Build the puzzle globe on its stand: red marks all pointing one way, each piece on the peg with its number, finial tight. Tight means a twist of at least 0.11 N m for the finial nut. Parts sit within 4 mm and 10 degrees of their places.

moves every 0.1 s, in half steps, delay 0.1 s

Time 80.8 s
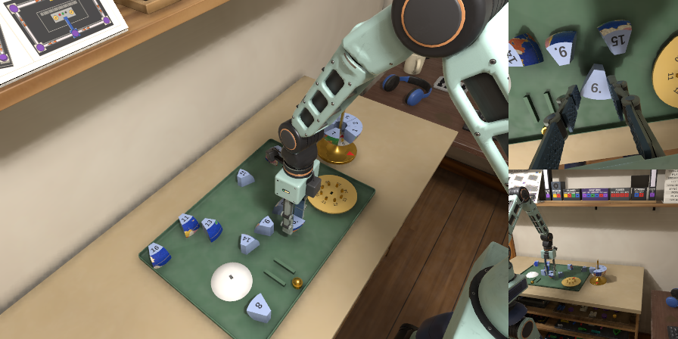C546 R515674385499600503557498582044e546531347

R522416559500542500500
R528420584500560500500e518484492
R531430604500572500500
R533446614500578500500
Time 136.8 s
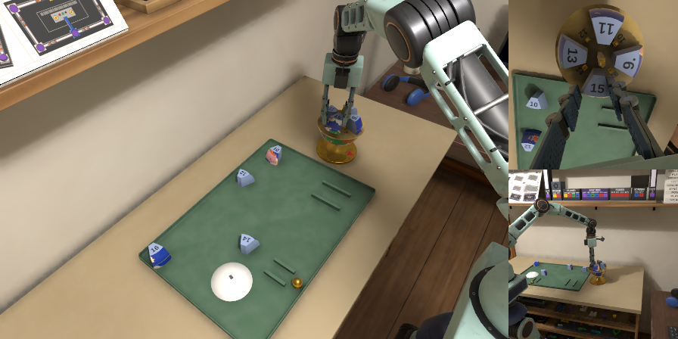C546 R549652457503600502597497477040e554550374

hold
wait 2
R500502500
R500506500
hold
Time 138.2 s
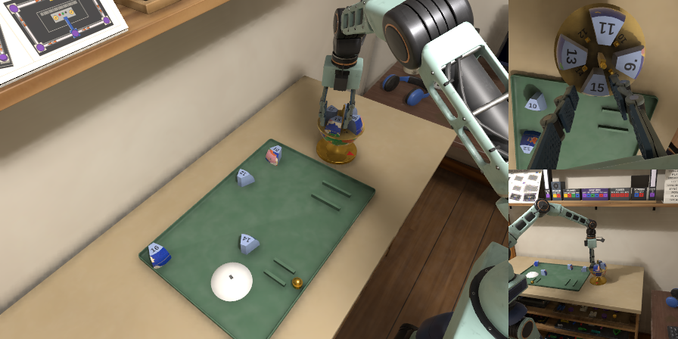C546 R549653457503600502597497477051e554550374

R453476500500504500500
R415488500500506500500
R385502499500508500500
R370530498499510501500
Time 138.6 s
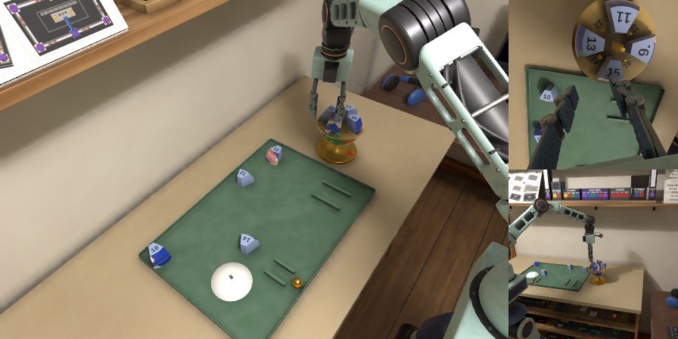C546 R539647457503600502597498474051e551551373

R370556498499510501500
R391582499500508500500
R416592498501506501500
R450578500500504503500
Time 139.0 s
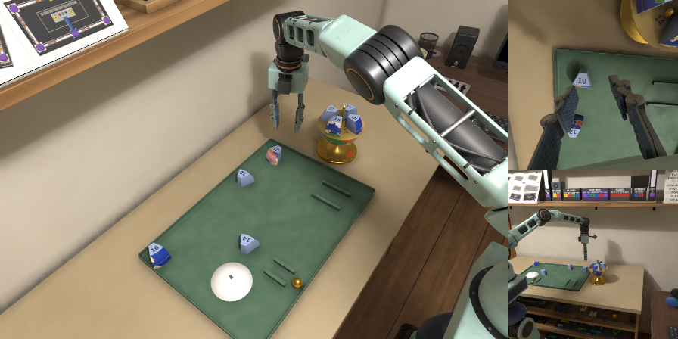C546 R512658456504600501595497468051e542569376

R480552501
R497526503
hold
hold
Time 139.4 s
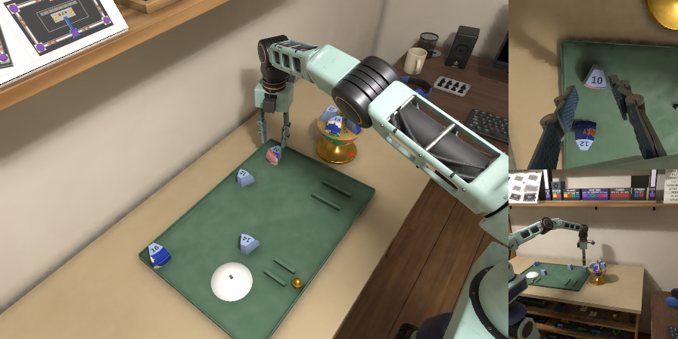C546 R506670456503600500594497466051e541580379

hold
R501510499
R503522497503502500500
R503532497
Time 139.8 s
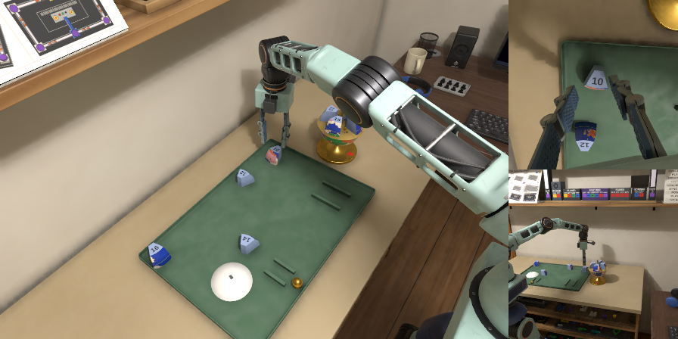C546 R506671456503600501594498466051e541580378

R500532500500500500500
R501524501
R501512501500500500475
R500502500
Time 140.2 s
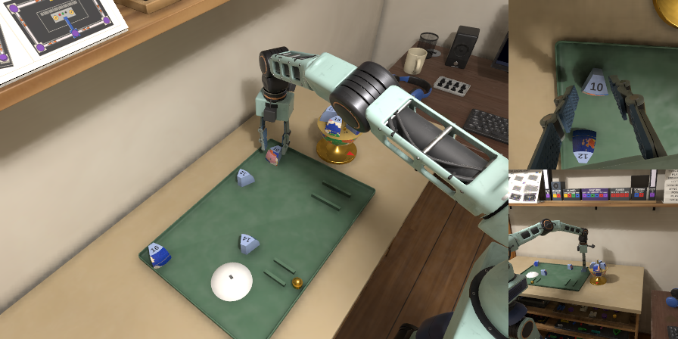C546 R506677456503600501594498466051e540583379

hold
hold
hold
hold
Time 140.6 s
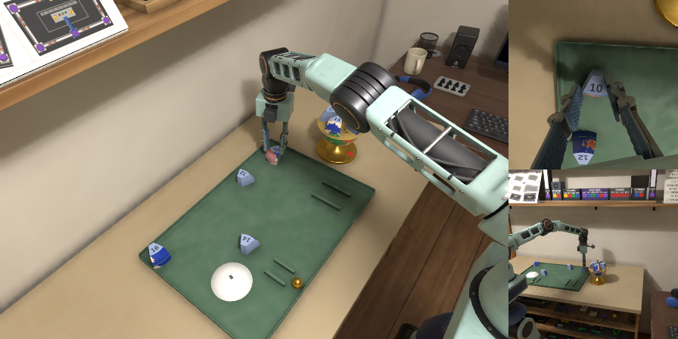C546 R506677456503600501594498466036e540583379

R503498500
R503486500500498500500
R507466501500492500500
R520436502500474500500
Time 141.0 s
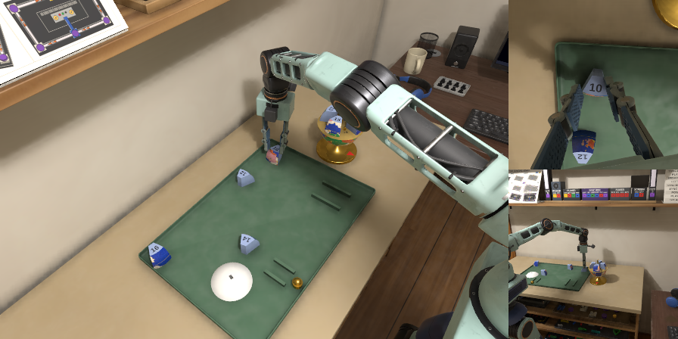C546 R507676456502600501594498466035e540582378

R541414506499452499500
R561406508499432499500e527428495
R575408510496418499500e537432496
R581406510496410499500
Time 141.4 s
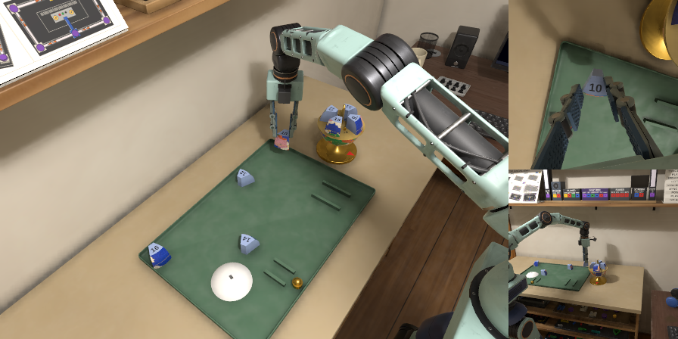C546 R514660457502600502600498498034e544568377

R581408513499408499500
R580410515499408499500
R580414515497408500500
R580436515497408500500
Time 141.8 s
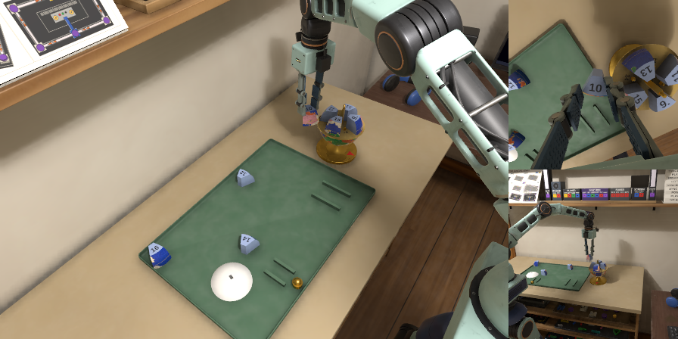C546 R531640460501600502578498562034e554554377

R581458516497408500500
R580480515497408500500
R581494516497408500500
R581502516497410500500
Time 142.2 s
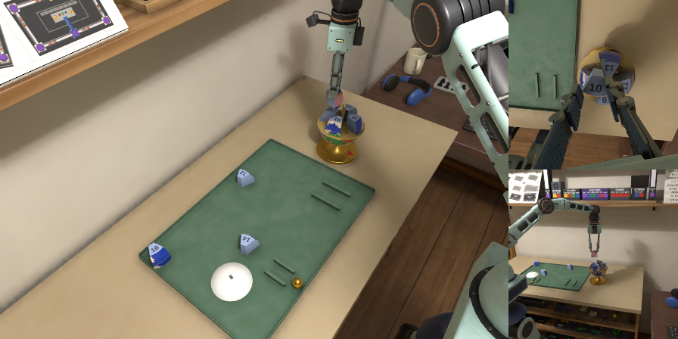C546 R548630463499600500521500598034e566548379

R575504516499414501500
R560516512499428501500
R544528509499446501500
R523536502499468499500
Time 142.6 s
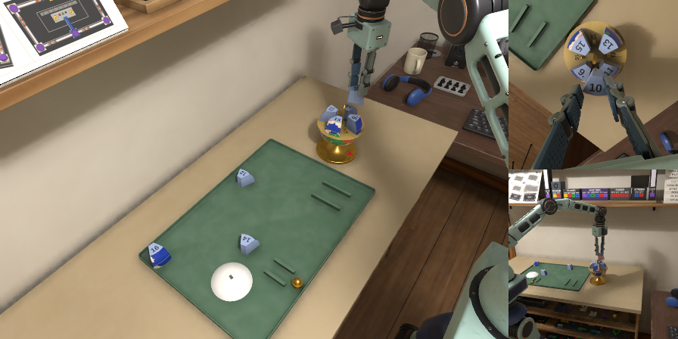C546 R564632466499600498460501592034e576547382

R508534500
R501520499501496499500
R500506500
hold
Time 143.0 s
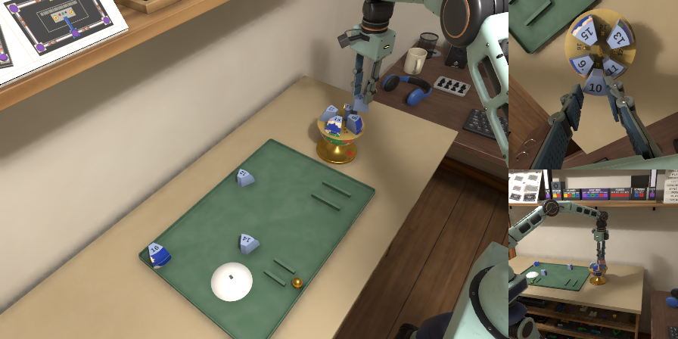C546 R567638466500600497447502585034e578549383

hold
R500510500499504501500
R501520501496506502500
R499528501
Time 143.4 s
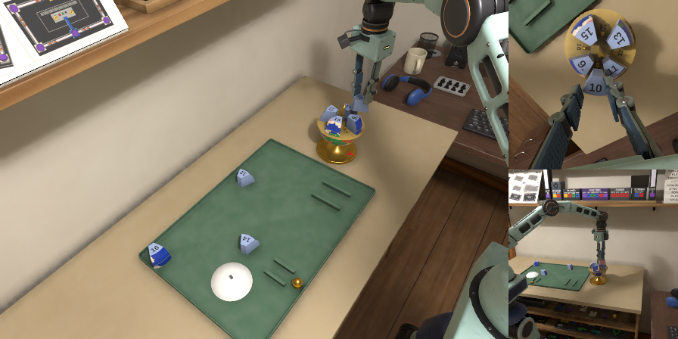C546 R567639466499600497447502585034e578549383

R494530500
R490526499
R490520499
R494510500
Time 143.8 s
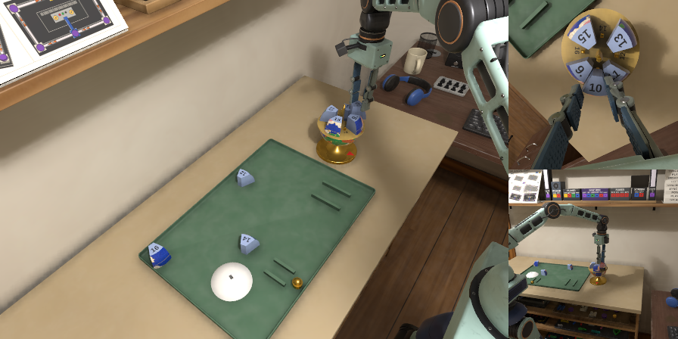C546 R566645466499600496449503586034e577553385

hold
hold
R501502499
R501504499499498499500
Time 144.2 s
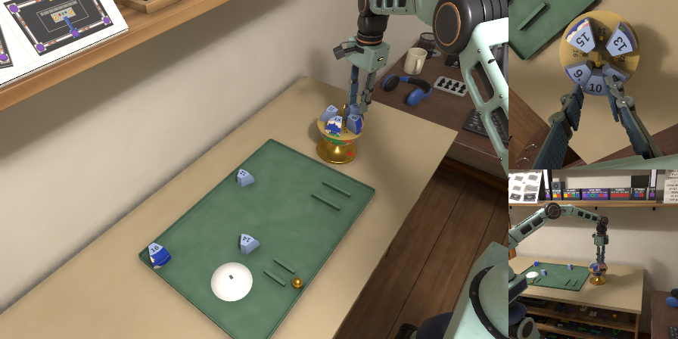C546 R565646466499600496449503586034e577553385

R501506499
R500508500
R500508500
R500508500
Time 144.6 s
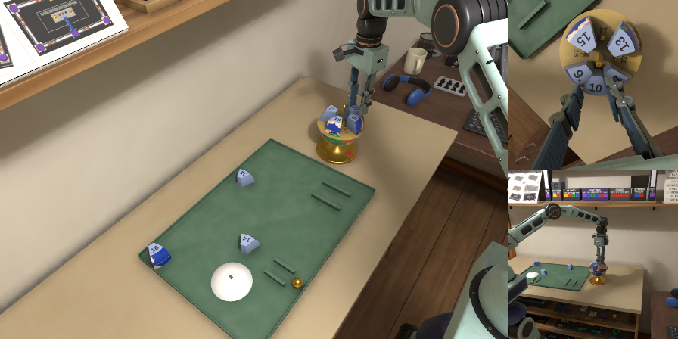C546 R565648466500600495448504585034e577554386

hold
hold
hold
R500500500500500500515
R501500499500500500509
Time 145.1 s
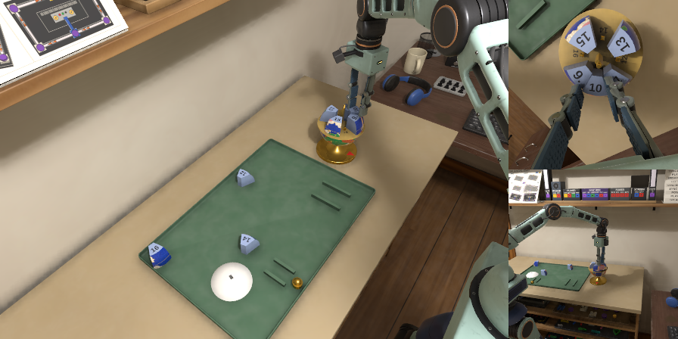C546 R565649466500600495448504585034e577554386

hold
R500500500
R499490501
R500474500e493492493
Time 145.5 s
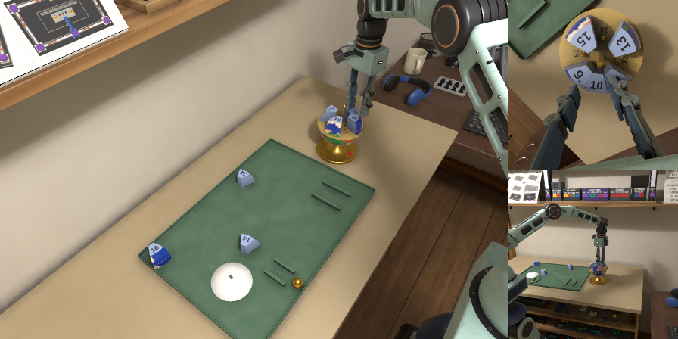C546 R565649466500600495448504585044e577554386

R493460496
R481452491
R457460484
R424478473501502501500
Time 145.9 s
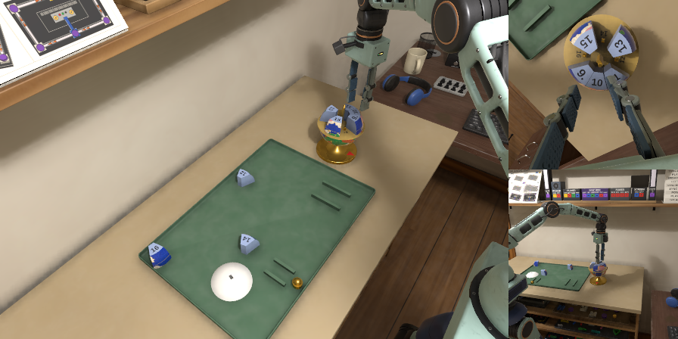C546 R563641465500600495448504585044e575551384

R397494464
R383498455
R383500453503502500500
R378500449
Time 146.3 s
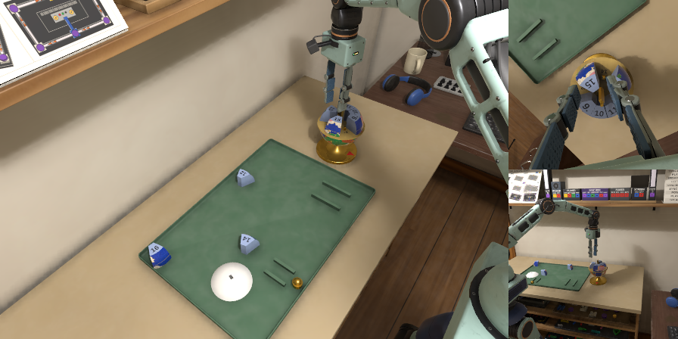C546 R543638458499600496449503586044e567547379

R378500446504502504506
R381500448507500510500
R381512448509500511500
R382536447507502510500
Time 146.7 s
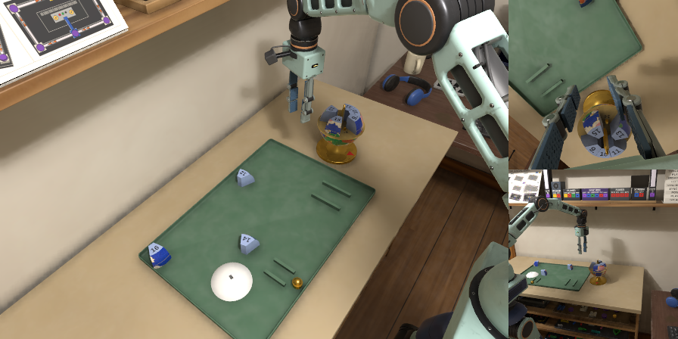C546 R517638447496600500450498586050e556544371

R387564451503502503500
R395580456496502493500
R410590465493500490500
R421602470
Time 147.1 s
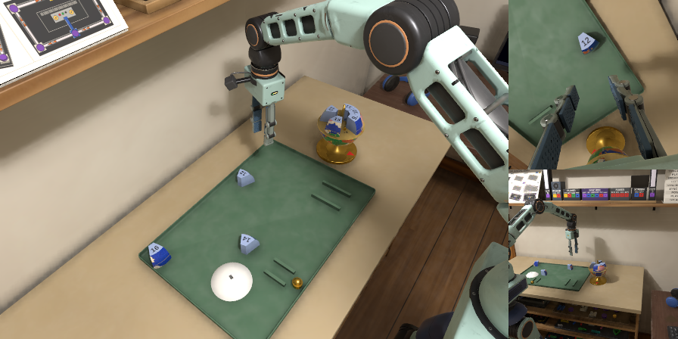C546 R493650436495600502451496587050e544552368

R443590479
R473562491
R492534500503502503500
R500512503
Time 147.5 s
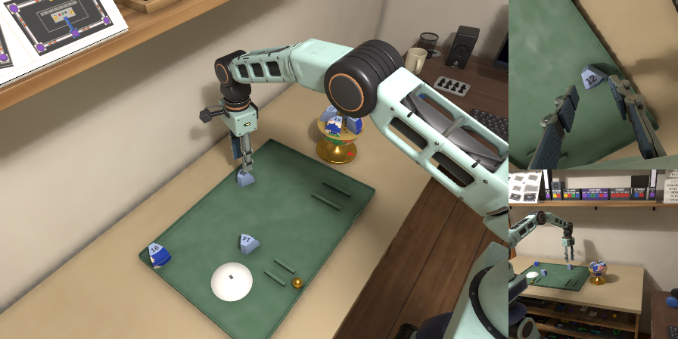C546 R480669431498600500451499587050e535569369

R500502500
hold
hold
R501510499
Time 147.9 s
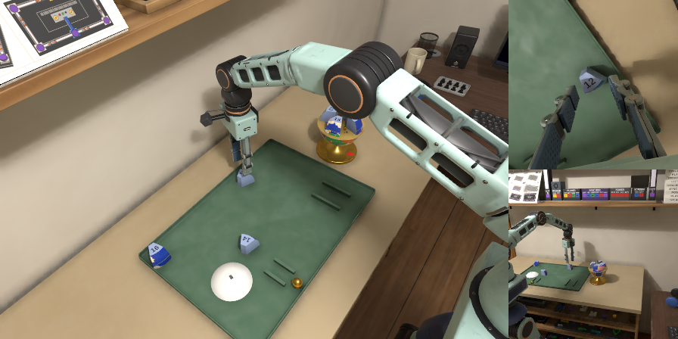C546 R480670432497600501452498587050e535569369

R501522499
R500530497e492518503
R500530500499498501500e492518500
R499522499e494514500
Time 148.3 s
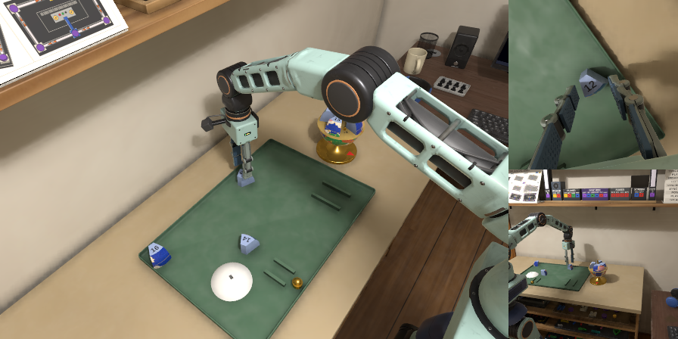C546 R480675431497600501451498587050e534571370

R500512500500500500476e499508501
R500504500
hold
hold
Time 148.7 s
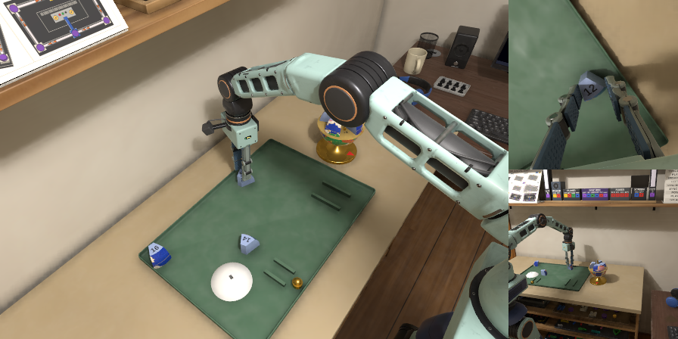C546 R480677431497600500451498587036e533573370

hold
hold
R500498500
R500486500
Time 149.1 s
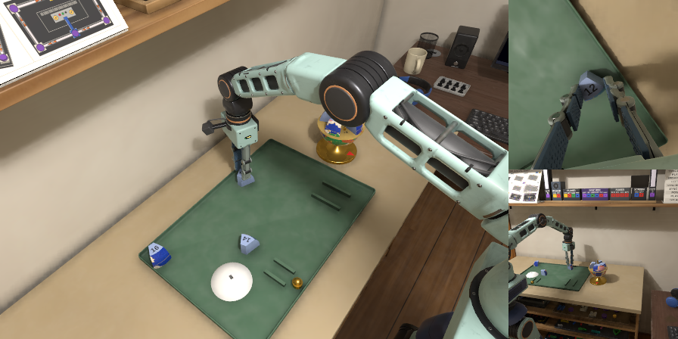C546 R480677432497600501451498587035e533573370

R506468503500498500500
R526440516500492500500
R549418532500484500500
R571414547500478500500
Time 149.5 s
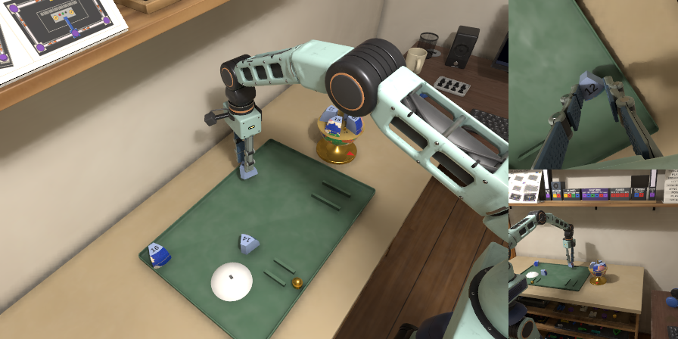C546 R484668434497600501447497585034e535568370

R584420554499472501500
R589422557502470504500
R592422557504470504500
R594426555504470504500
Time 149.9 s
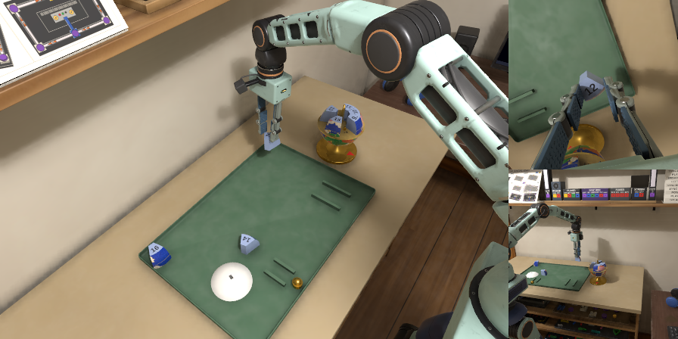C546 R502650445494600501431495572034e548555373

R597434558503470503500
R598456562500468500500
R601476568497466494500
R598492568498466496500
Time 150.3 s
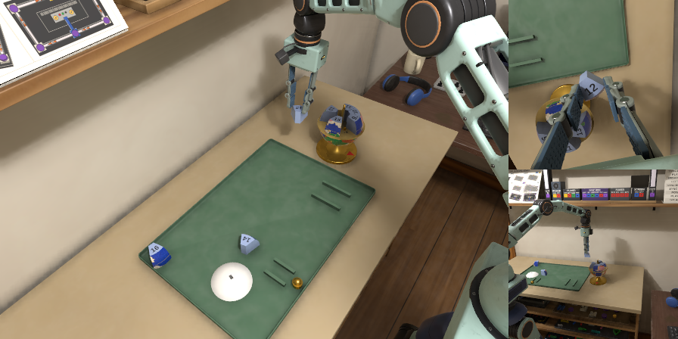C546 R523638458493600501416493554034e561549377

R600498566501466499500
R597498561503466500500
R588502555501470501500
R565504542501478501500
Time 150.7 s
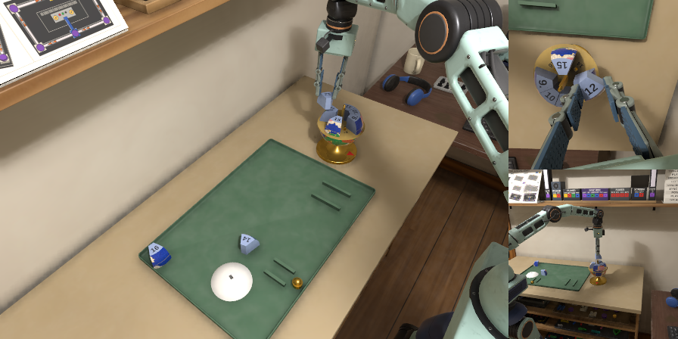C546 R545637471494600499405494530034e572558387

R542504526503486500500
R517500511
R504498504
hold
